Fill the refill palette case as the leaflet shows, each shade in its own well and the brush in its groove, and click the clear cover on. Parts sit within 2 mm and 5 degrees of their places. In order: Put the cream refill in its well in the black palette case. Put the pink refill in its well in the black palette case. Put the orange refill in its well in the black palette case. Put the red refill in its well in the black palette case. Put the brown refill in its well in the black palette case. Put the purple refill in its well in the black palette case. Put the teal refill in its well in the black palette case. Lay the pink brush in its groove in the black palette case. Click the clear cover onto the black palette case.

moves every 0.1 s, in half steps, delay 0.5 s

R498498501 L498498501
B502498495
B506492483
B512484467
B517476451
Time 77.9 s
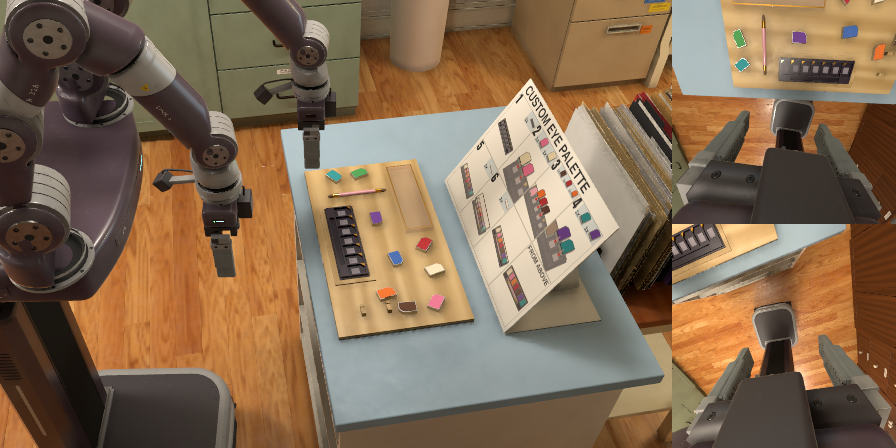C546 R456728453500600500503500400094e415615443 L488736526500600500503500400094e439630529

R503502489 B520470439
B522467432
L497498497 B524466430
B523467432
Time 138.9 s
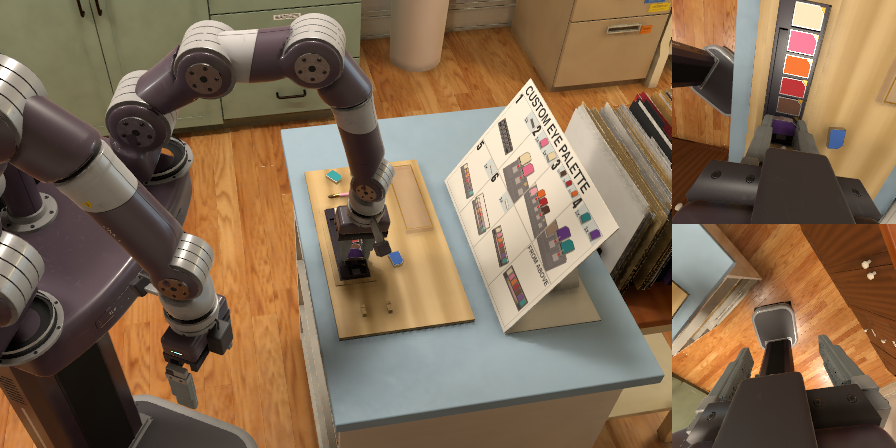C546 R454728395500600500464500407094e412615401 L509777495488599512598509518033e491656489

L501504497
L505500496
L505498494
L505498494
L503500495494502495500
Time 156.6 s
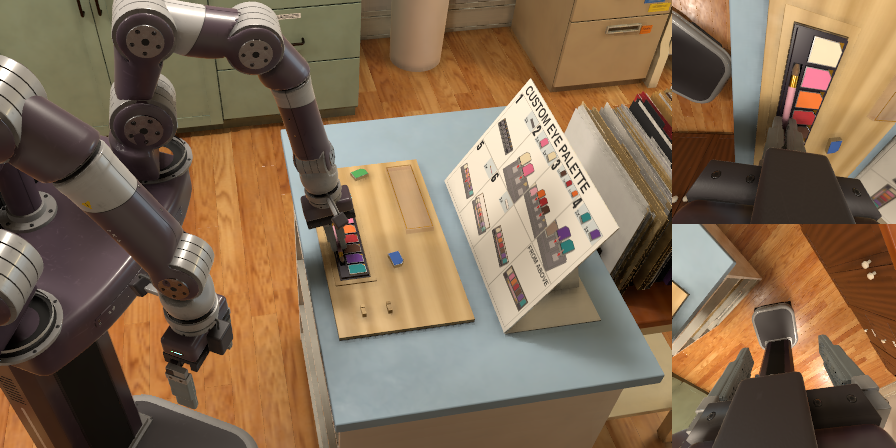C546 R454728395500600500464500407094e412615401 L501780503520598495597481518008e467658502

hold
hold
hold
L500500500
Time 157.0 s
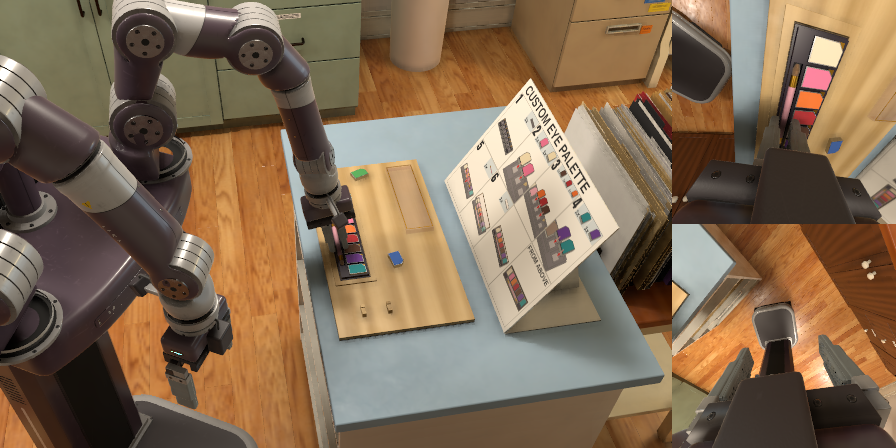C546 R454728395500600500464500407094e412615401 L501780503520598495597481518016e467659502

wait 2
L498486501
L501472502500500500540
L514466510501500502540
L527472519501500504540
L539484525502500506520
L544494528502500508500
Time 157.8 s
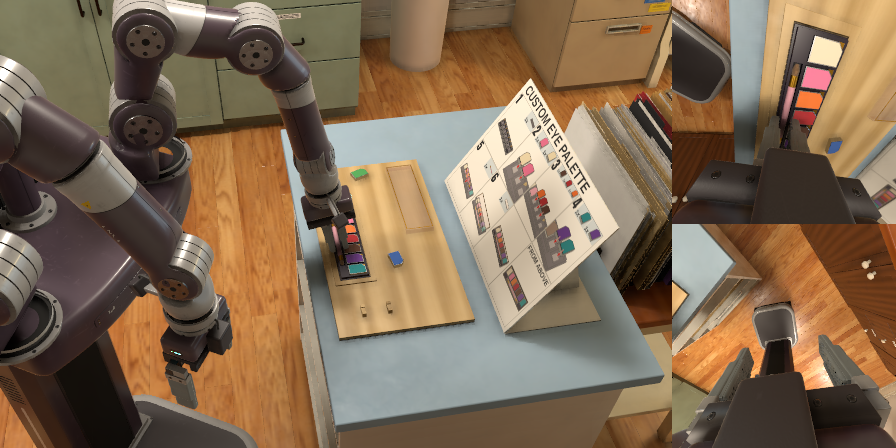C546 R454728395500600500464500407094e412615401 L502780503520598495597481518015e467659502

L545500530502500508500
L547498529502498506500
Re498500501 L549496529501498504500e546502521
L549496531501500504500
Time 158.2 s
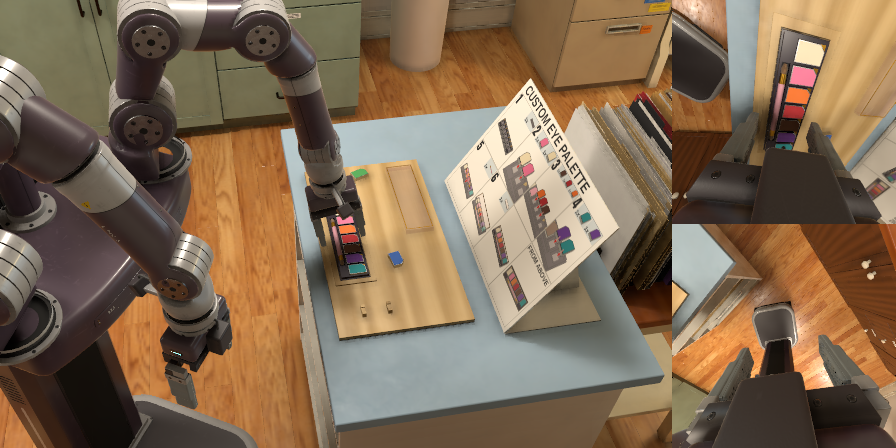C546 R453728395500600500464500407094e412615401 L505774506518598496597483518076e475651505

L550494533504500505500
L548496533504498505500
L558496538504498505500
L574498550503500510500
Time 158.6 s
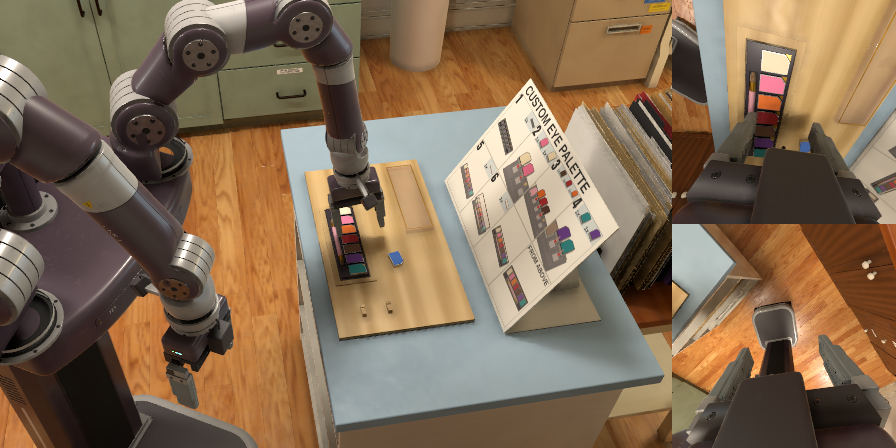C546 R454728395500600500464500407094e411615401 L515775512512599496598489518076e489651510

L580500555504500511500
L564504545502498508500
L538504528503498503500
L516502510
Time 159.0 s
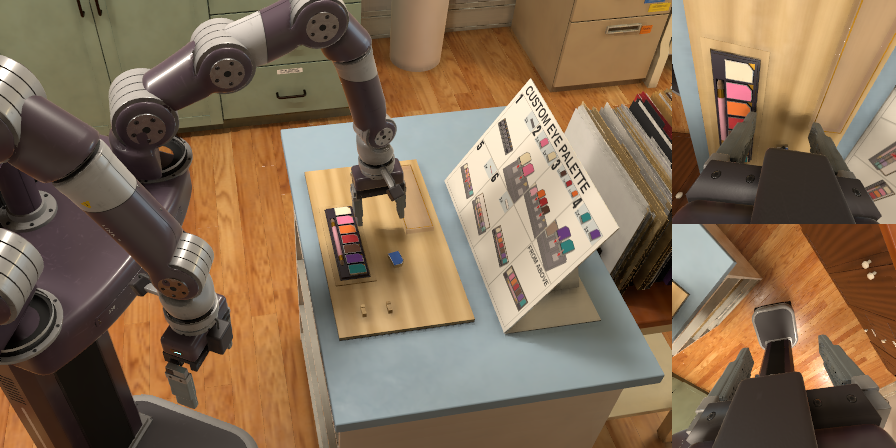C546 R454728395500600500464500407094e411615401 L525774519507600498598493519076e492655513

L502500499
hold
L497500499
hold
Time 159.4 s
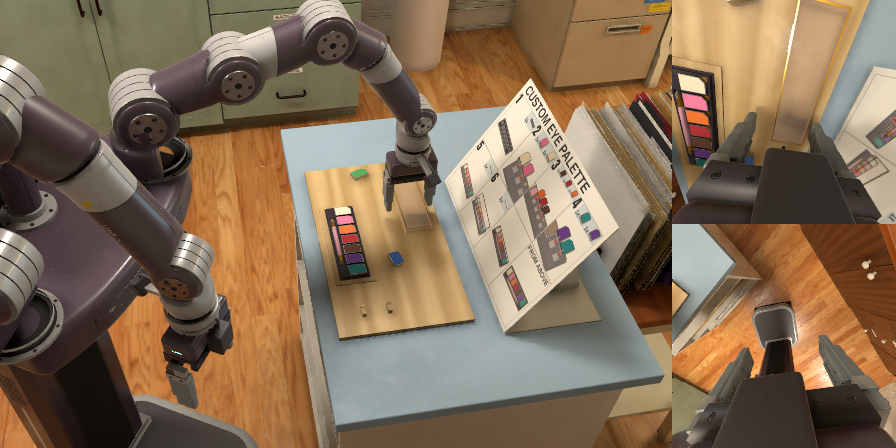C546 R454728395500600500464500407094e411615401 L540775529500600499598500520076e495667516

hold
hold
hold
hold
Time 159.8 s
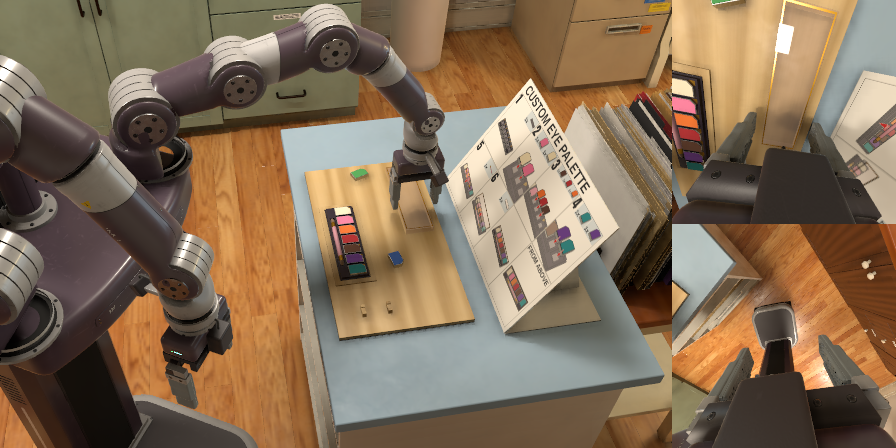C546 R454728395500600500464500407094e411615401 L541776530500600500598500520076e496667516

hold
L497496499
hold
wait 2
Re492508500 L497514499500502500500
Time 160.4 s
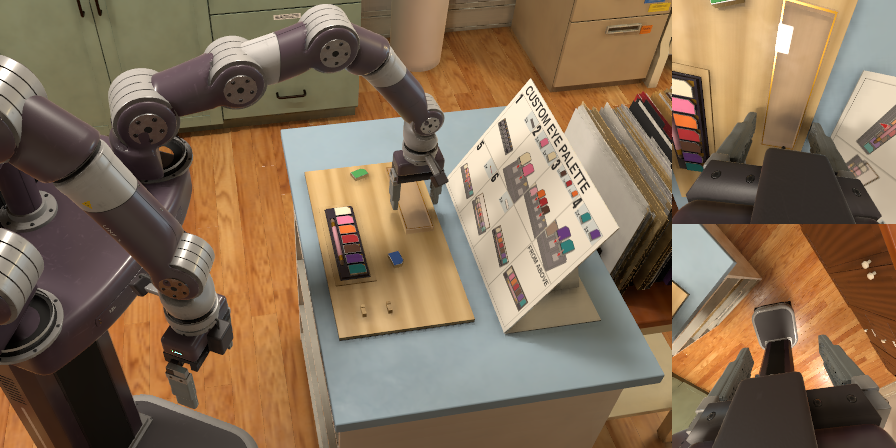C546 R454728395500600500464500407094e411615401 L541776530500600500598500519076e496667516

L497530499500504500500
L496532499
L498520501
L497512499
hold
L497498499
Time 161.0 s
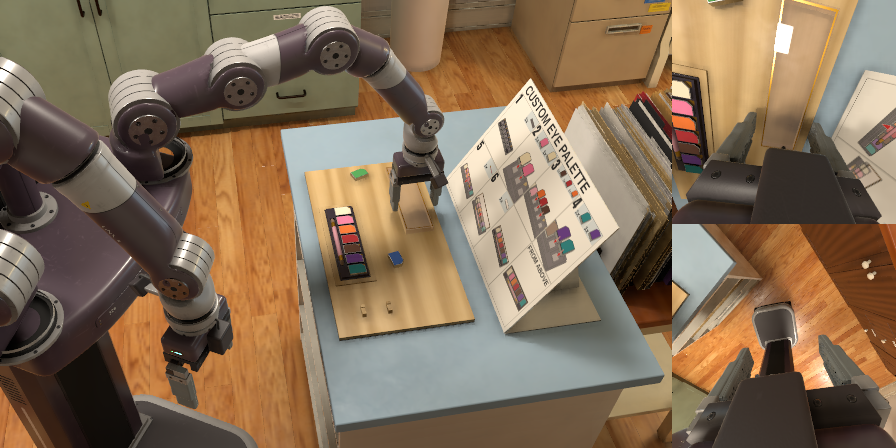C546 R454728395500600500464500407094e410616402 L541779530500600500598500518076e496671516

L497496499500500500460
L498498501500500500460
L498498501500500500460
L497498499500500500490
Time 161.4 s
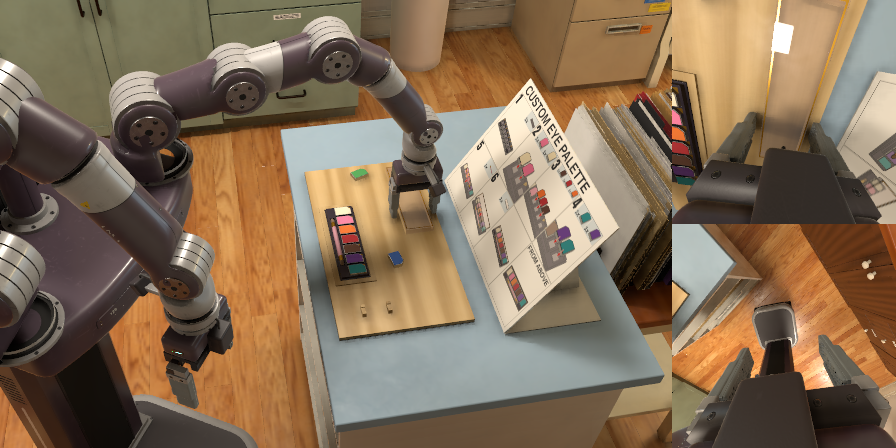C546 R454728395500600500464500407094e410616402 L541783530500600500598500518076e496673516

L497498499500500500490
L497498499500500500490
hold
hold
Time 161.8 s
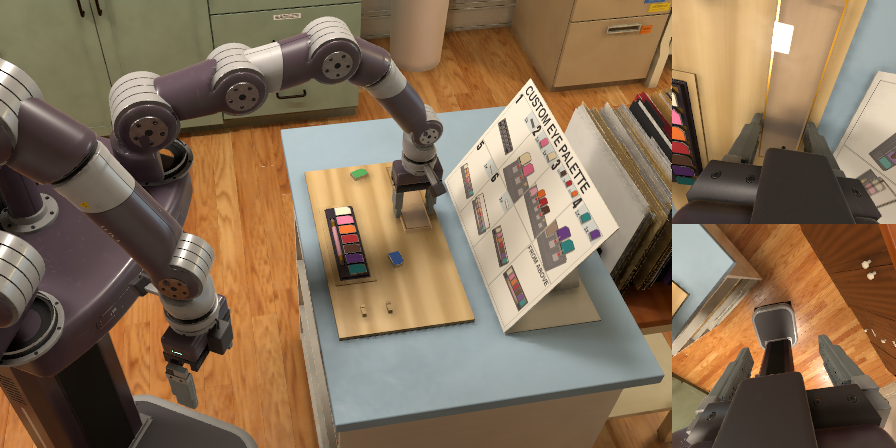C546 R454728395500600500464500407094e410616402 L541783530500600500598500518059e496673516

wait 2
L497480499
L495464497
L486454488
L469460474
L445472452
L425486433499500503500
L415492422497500505500
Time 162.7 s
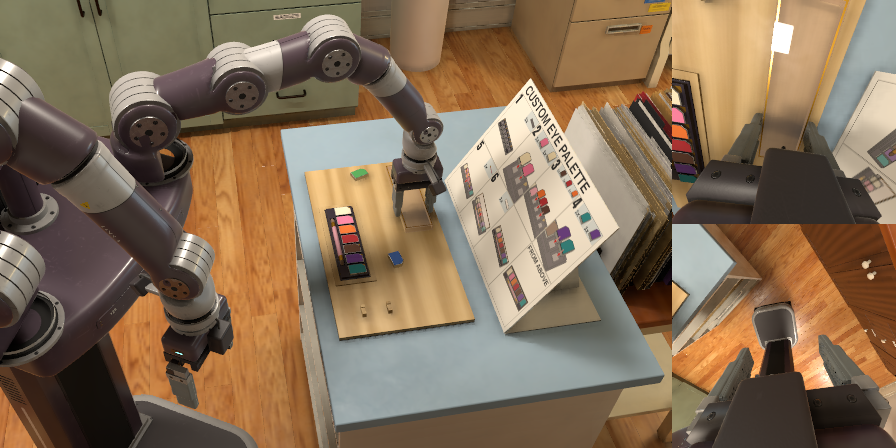C546 R454728395500600500464500407094e410616402 L541780530500600500598500518059e496672516

L412496419496500508500
L412498420494500508500
L416500426494500508500
L436508442496498508500
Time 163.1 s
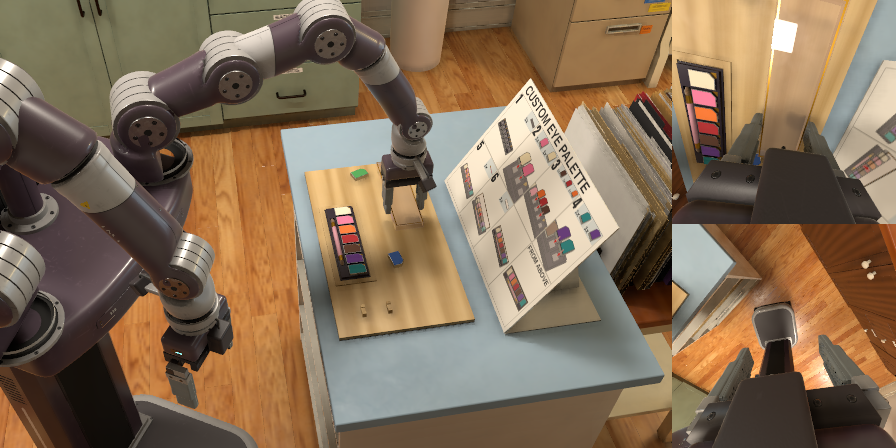C546 R454728395500600500464500407094e410616402 L531774521500600500598500518059e493658511

L457516461
L479518479
L491512492
hold
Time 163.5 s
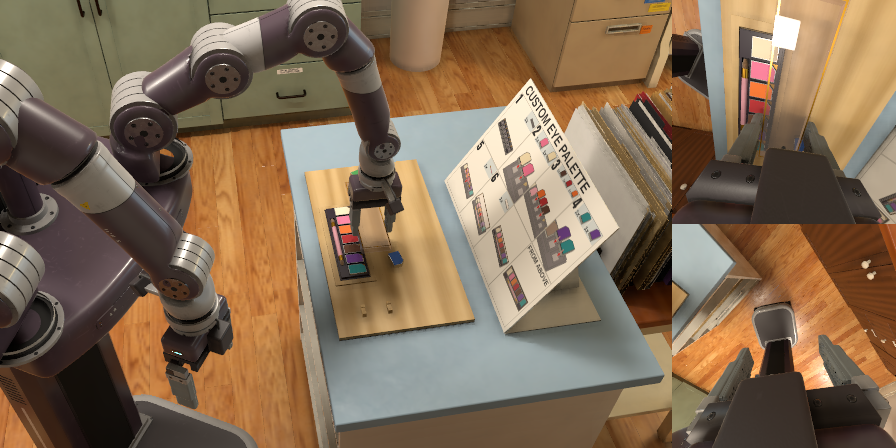C546 R454728395500600500464500407094e410616402 L514774504496600497598505518059e491651503

hold
hold
L499498498
hold
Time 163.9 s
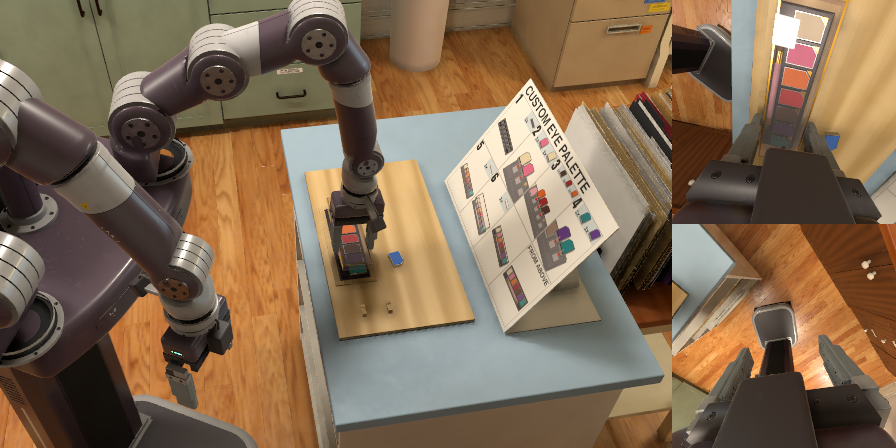C546 R454728395500600500464500407094e410616402 L508777499493600496598507518059e492653499

hold
hold
L497502499
L499506498
L499508498
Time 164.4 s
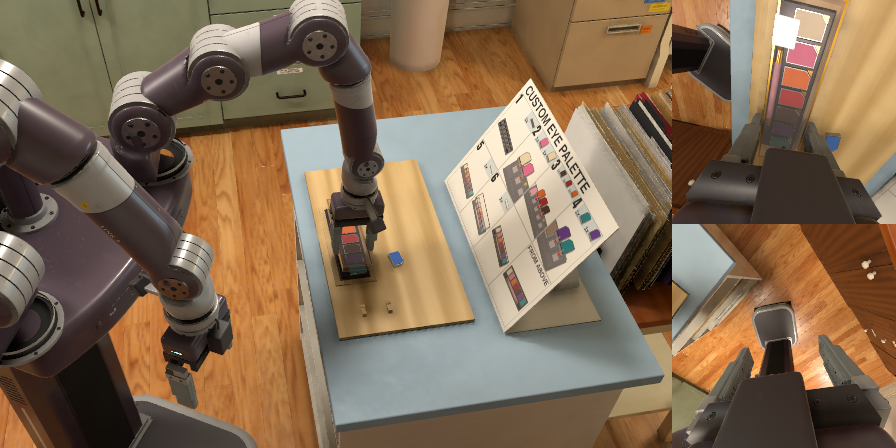C546 R454728395500600500464500407094e410616402 L508777499493600496598507518059e492653499

L497508499
L495504497
L492500494
L491498492
L491498492499500498500
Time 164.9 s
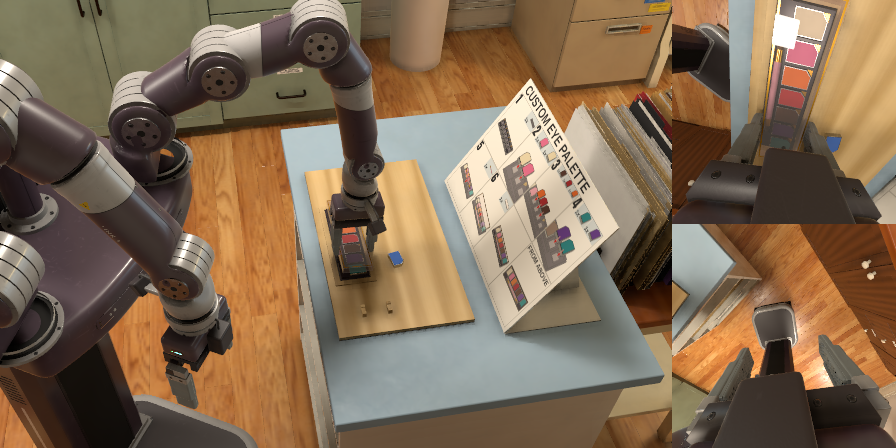C546 R454728395500600500464500407094e410616402 L509778499493600496598507518059e493654499

L493500492501500496500
L495500491500500494500
L496500493500500494500
L496500493500500494500
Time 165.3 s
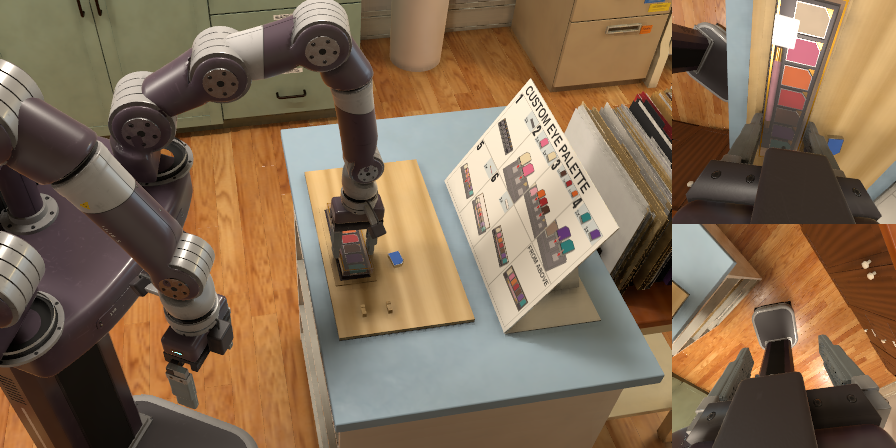C546 R454728395500600500464500407094e410616402 L508779498493600496598507518059e493655499

L496500493
L498502492500500500500
L496502493501500502500
L496504493501502502500
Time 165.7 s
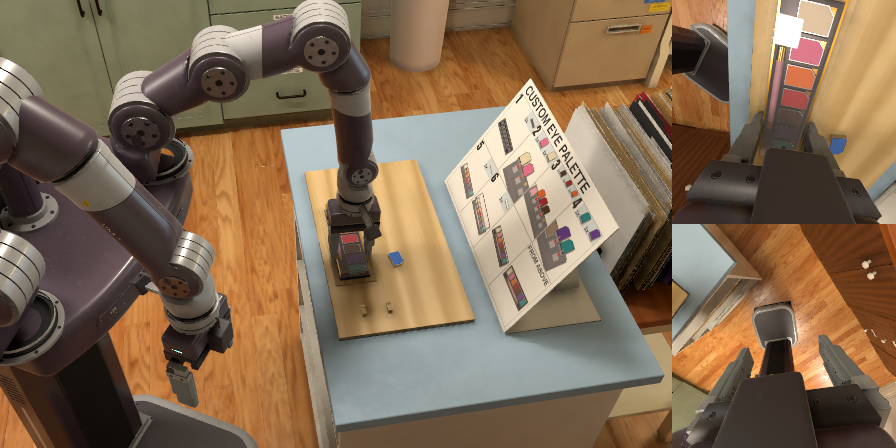C546 R454728395500600500464500407094e410616402 L507780498497600498598503518059e493654498

L498502494
L499502496501500502500
L499500496501500502500
hold
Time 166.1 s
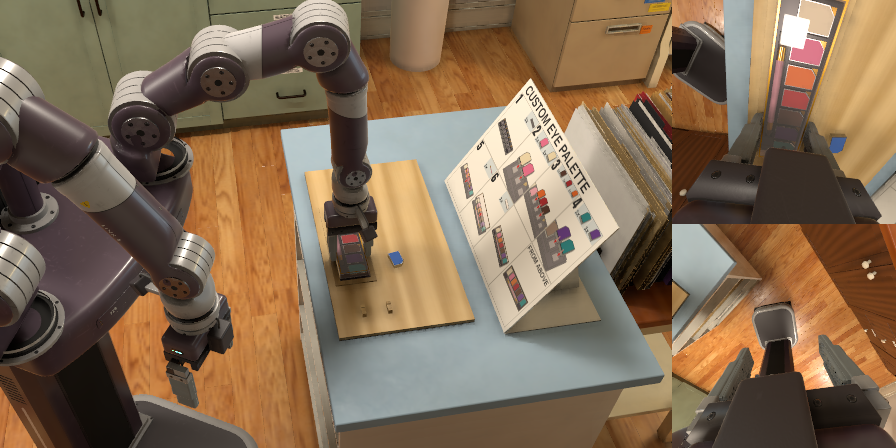C546 R454728395500600500464500407094e410616402 L507781498501600500598499518059e493655497

hold
hold
L499502496
L501506497
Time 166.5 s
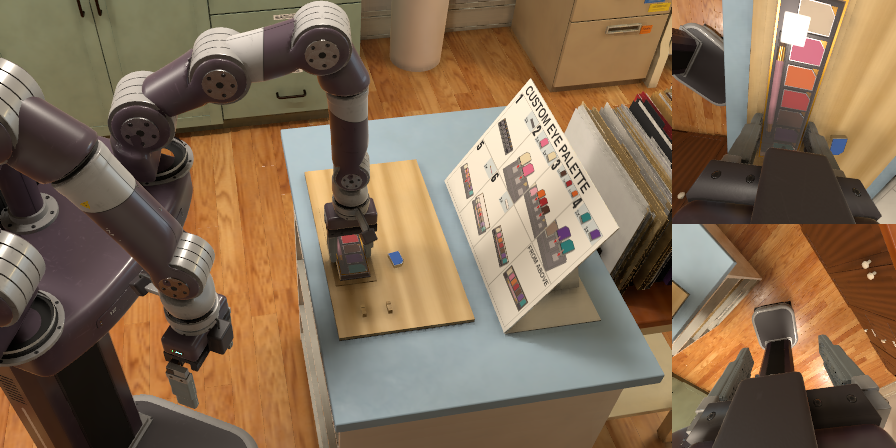C546 R454728395500600500464500407094e410616402 L507781498500600500598500518059e493655497

L501510497
L501512497
L501514497
hold
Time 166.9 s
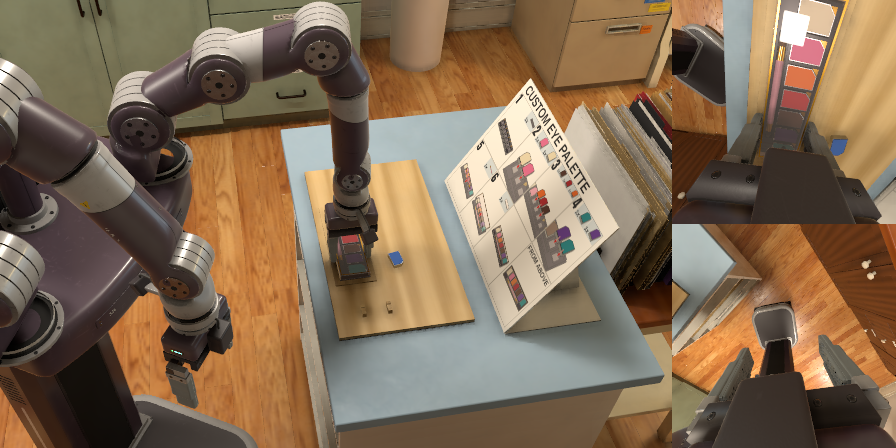C546 R454728395500600500464500407094e410616402 L507781498500600501598500518059e493655497

hold
hold
L501506497
L501500497
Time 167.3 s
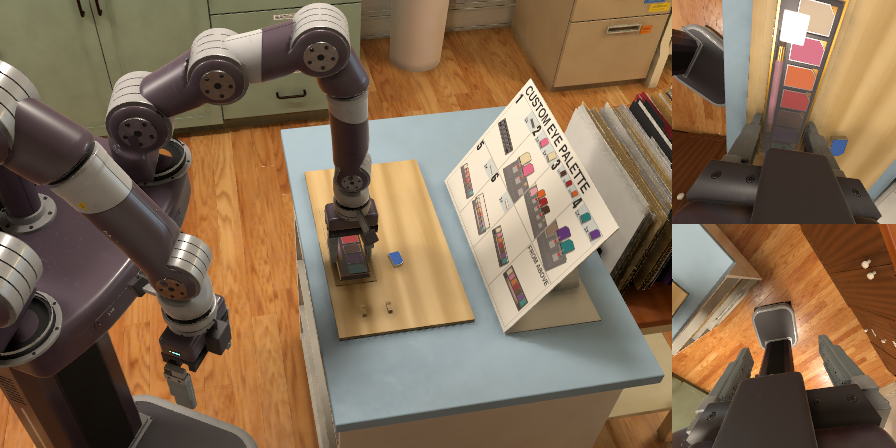C546 R453728395500600500464500407094e410616402 L507782498500600500598500518059e494656497

L501494496
L501490496
L501490496
L499490496
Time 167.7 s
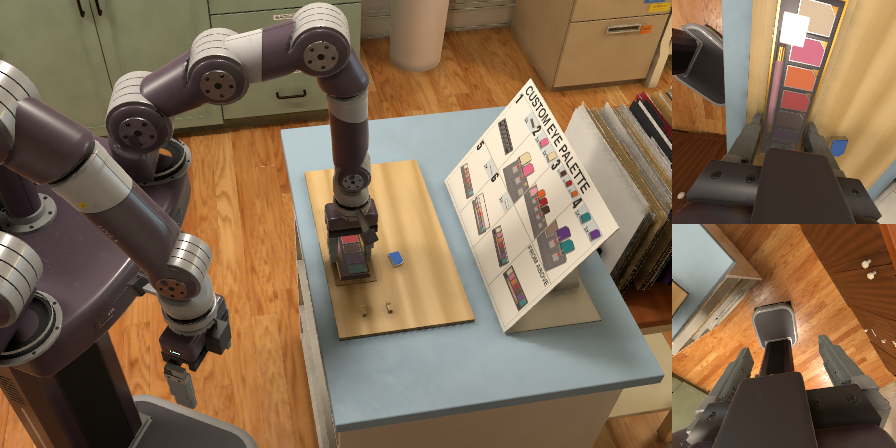C546 R453728395500600500464500407094e410616402 L507782498500600500598500518059e494656497

hold
hold
hold
hold
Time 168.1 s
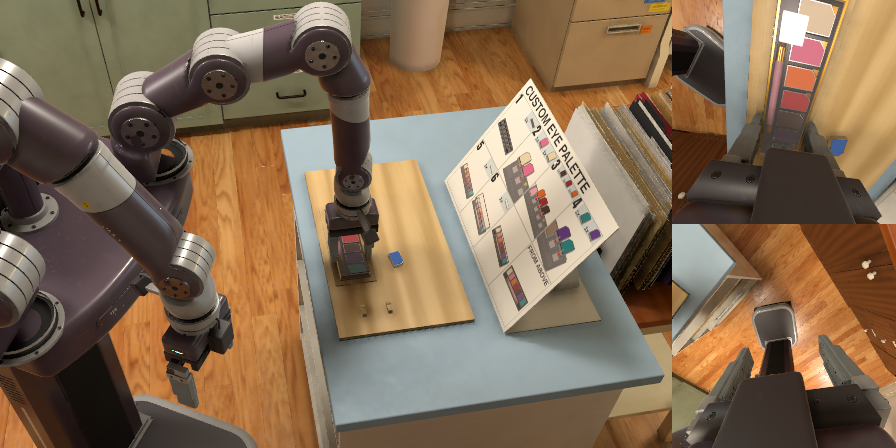C546 R454728395500600500464500407094e410616402 L508781498499600501598501518059e493655497

L498500501
L498502501
L500502500
L500500500500500500517
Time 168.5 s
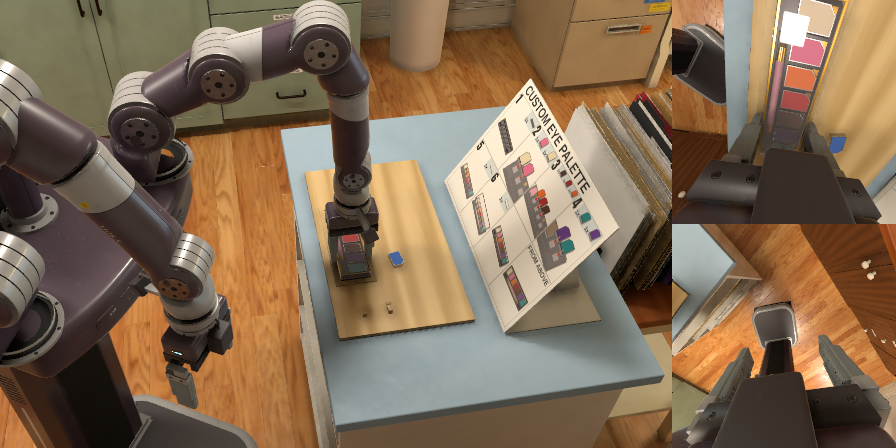C546 R454728395500600500464500407094e410616402 L507780497500600500598500517059e493655497

hold
hold
hold
hold
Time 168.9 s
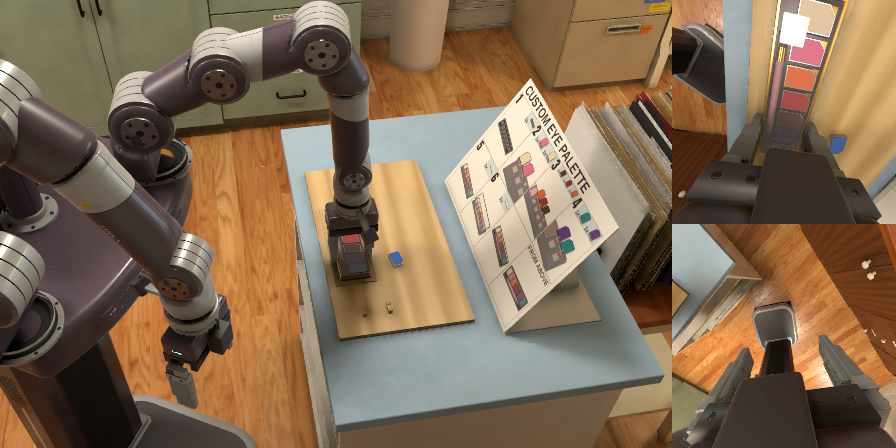C546 R454728395500600500464500407094e410616402 L507781498500600500598500517059e493655497

L496486501
L496468501
L497448499
L497432499
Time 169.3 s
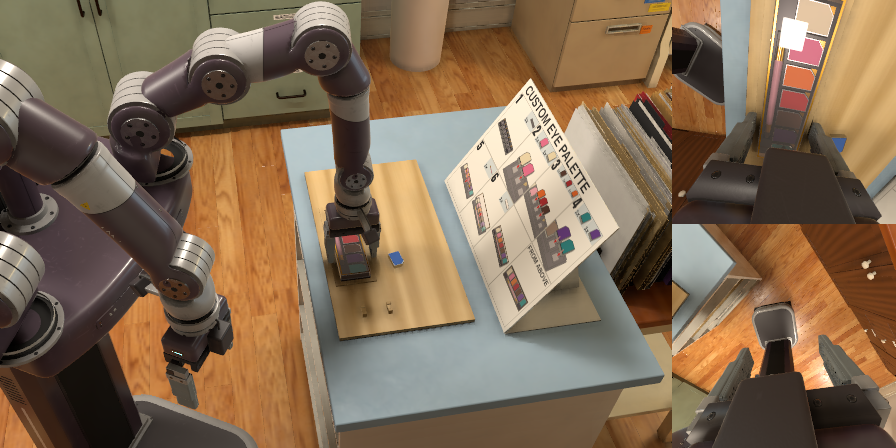C546 R454728395500600500464500407094e410616402 L508781498500600500598500518076e493655497

L497422499
L497422499
L497436499
L500454500
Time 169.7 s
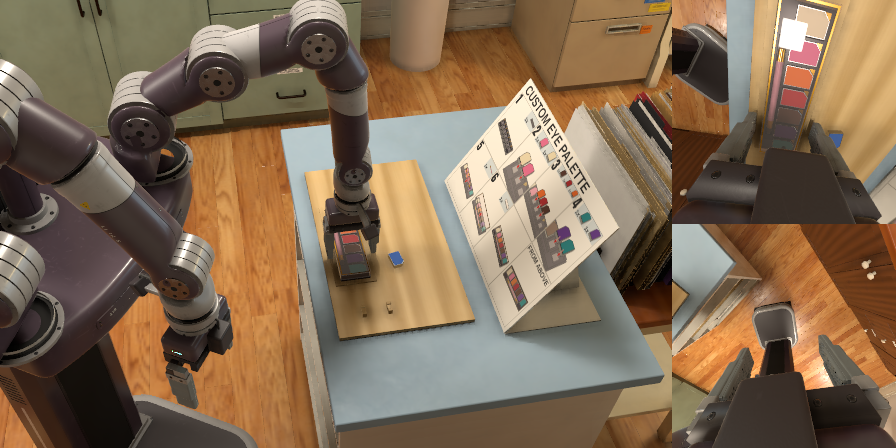C546 R454728395500600500464500407094e410616402 L507775498500600500598500517076e491650497

L500476500
hold
hold
hold
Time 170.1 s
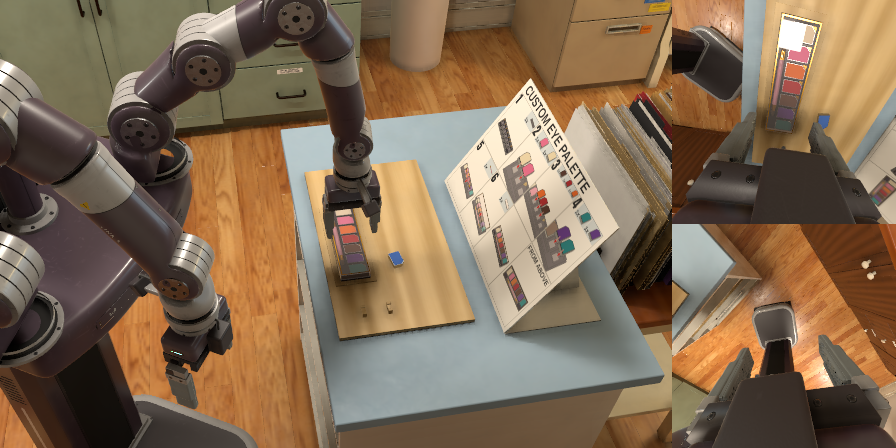C546 R454728395500600500464500407094e410616402 L507760498500600500598500518076e483637496

hold
hold
L497524497
L497554497
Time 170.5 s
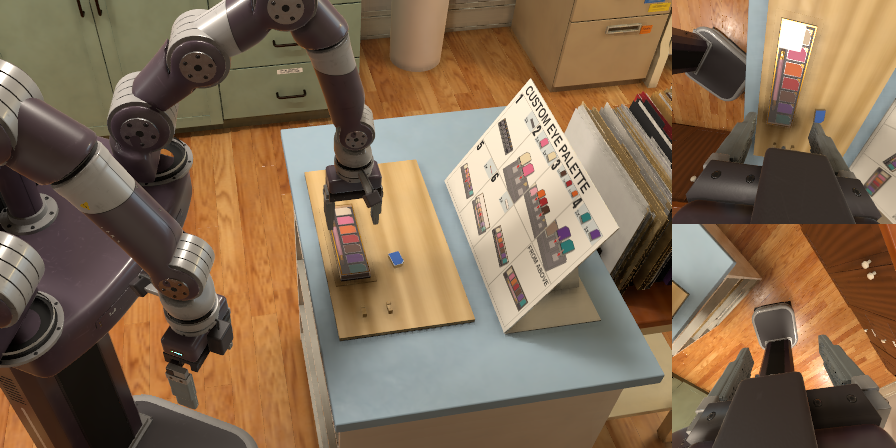C546 R454728395500600500464500407094e410616402 L508757498500600500598500518076e481635496

L497572497497502499500
L499574498
L498566501497500499500
L496552501
L496536501
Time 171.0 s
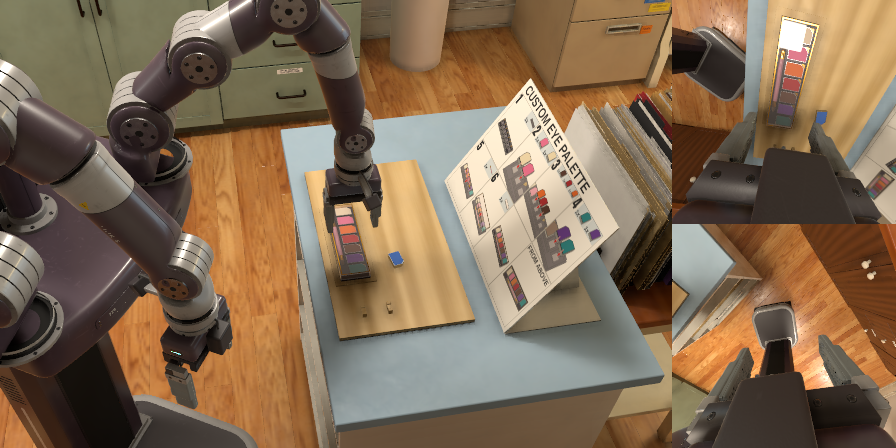C546 R453728395500600500464500407094e410616402 L507763497499600500598501518076e484640496

L498524501
L498512501
hold
L499498498
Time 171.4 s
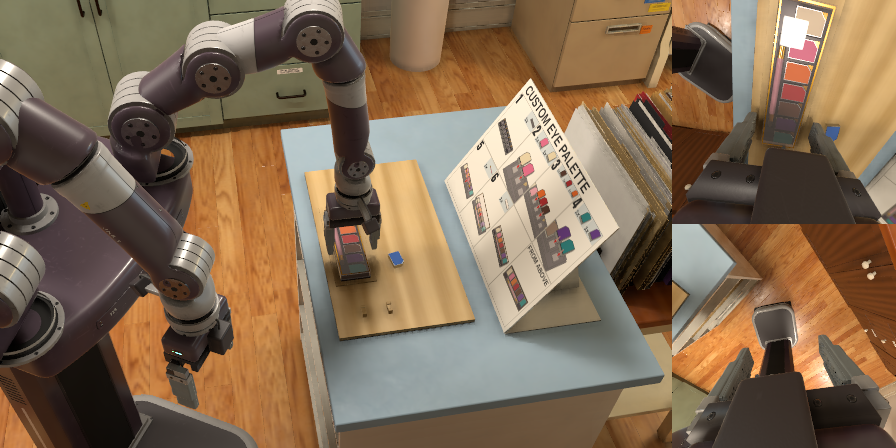C546 R454728395500600500464500407094e410616402 L508777497499600498599501517076e491652497

hold
hold
L498498501499500498460
L498498501499500498460
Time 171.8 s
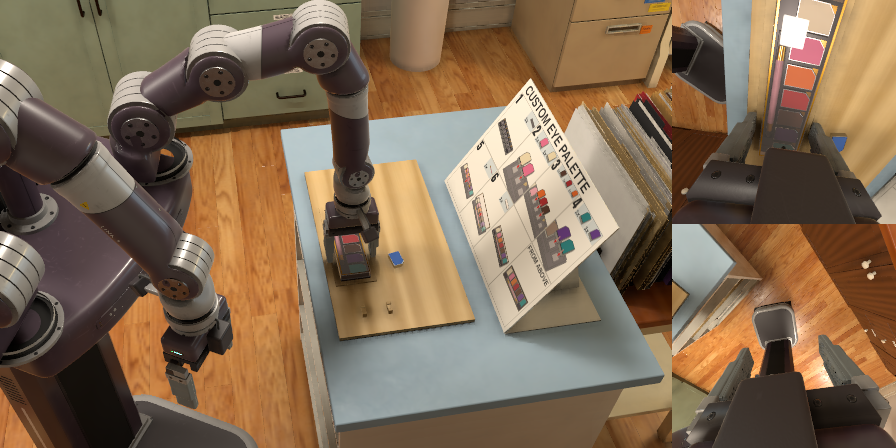C546 R454728395500600500464500407094e410616402 L507781497500600498599500517076e493655497

L496498499500500500460
L497498499500500500490
L497498499500500500490
L498498501500500500490
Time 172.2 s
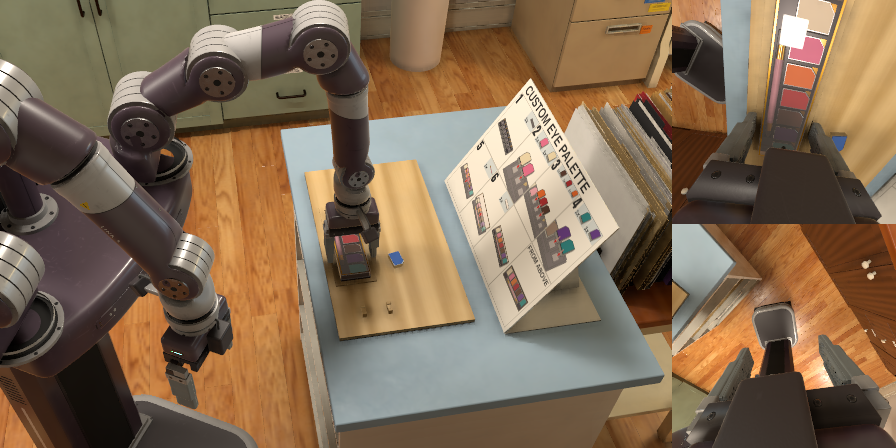C546 R454728395500600500464500407094e410616402 L508781497500600498599500517074e493655497

hold
hold
hold
hold
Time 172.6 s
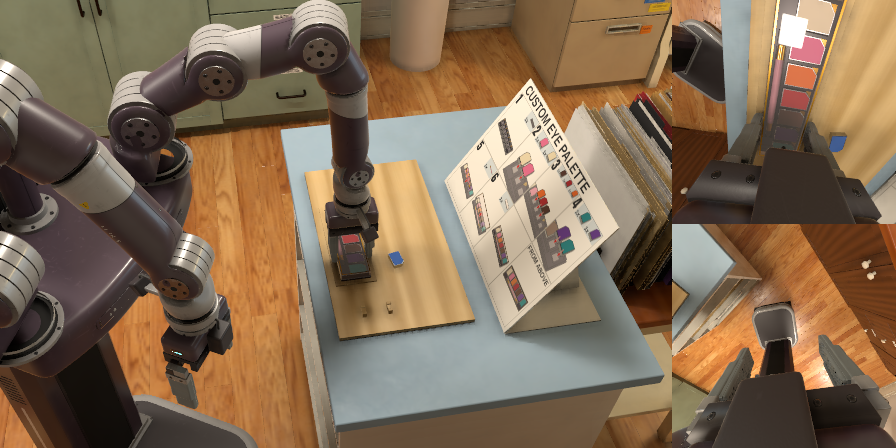C546 R454728395500600500464500407094e410616402 L508780497500600498599500517059e493655497

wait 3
L498500501
hold
hold
L497500503
L497500505
L495500506
L495500506
L497502503502500499500
L498504501
L498504501501500502500
L501504502501498502500
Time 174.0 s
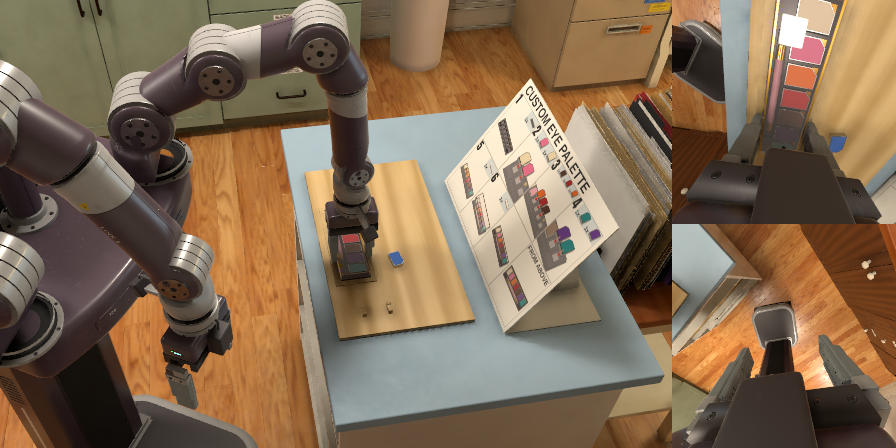C546 R454728395500600500464500407094e410616402 L508781498501600498599500517059e493655498

hold
hold
hold
L498502501500500500517
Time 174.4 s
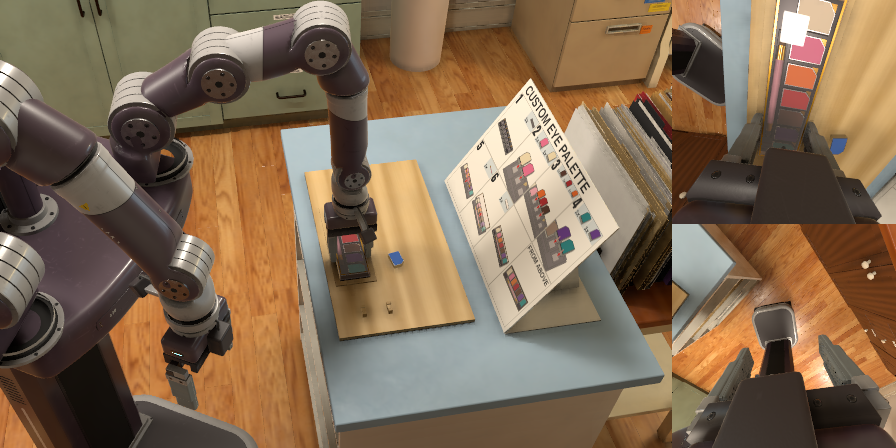C546 R454728395500600500464500407094e410616402 L507781498501600500599499517059e493655498

hold
L498500501
hold
L497494499
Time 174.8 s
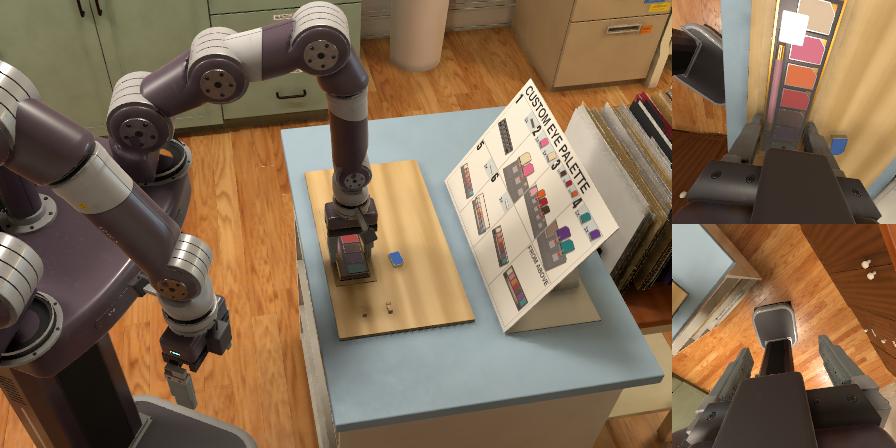C546 R453728395500600500464500407094e410616402 L507781498500600500599500517059e493656497

L497482499
L498468501
L498448501
L498432501
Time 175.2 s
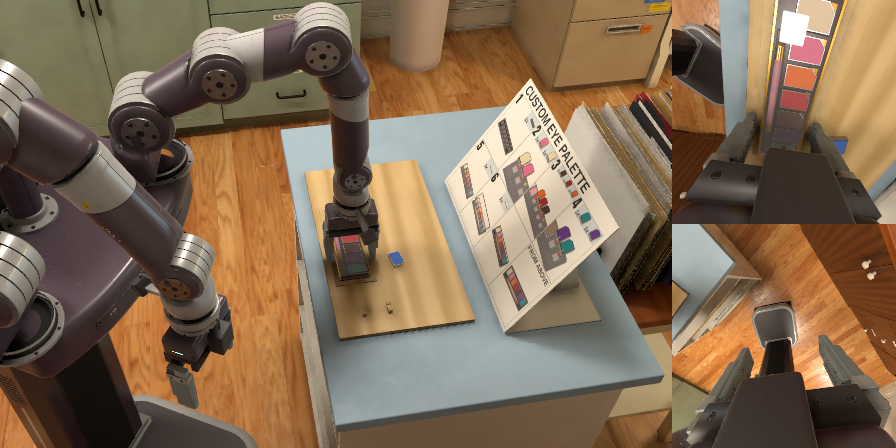C546 R454728395500600500464500407094e410616402 L507782498500600500599500517076e493656497

L496420499
L496420499
L497434499
L499456498
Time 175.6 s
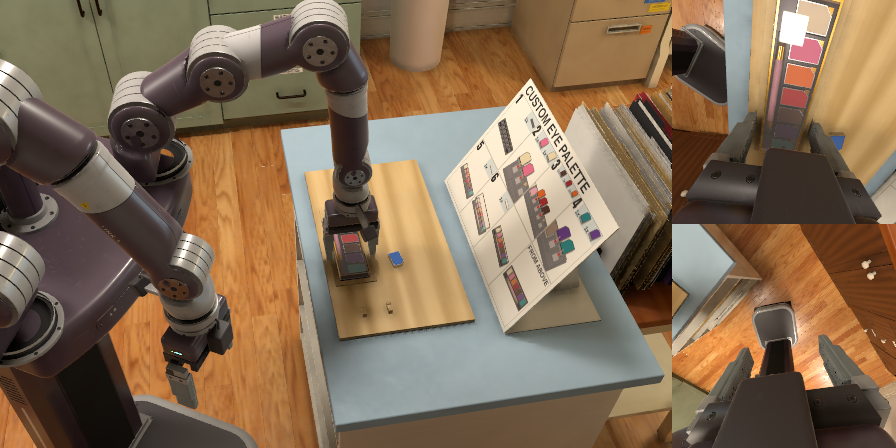C546 R454728395500600500464500407094e410616402 L507777498500600500599500517076e491650497

L499476498
hold
L498498501
hold
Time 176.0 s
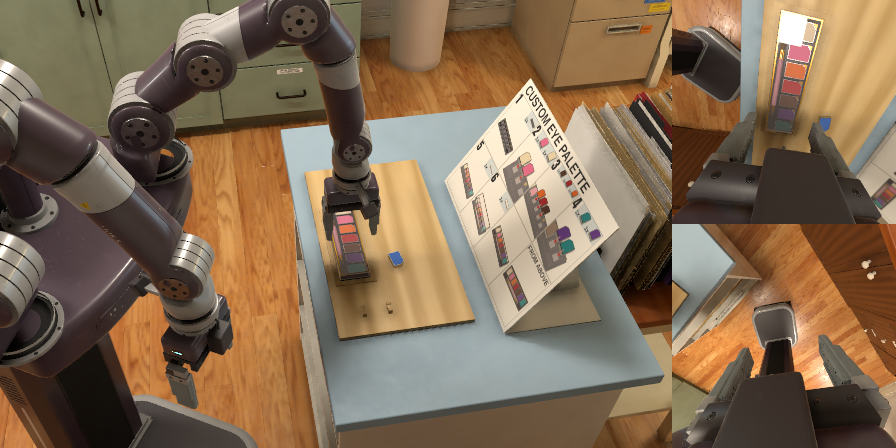C546 R454728395500600500464500407094e410616402 L507763498501600500599499517076e484640497

hold
hold
hold
hold
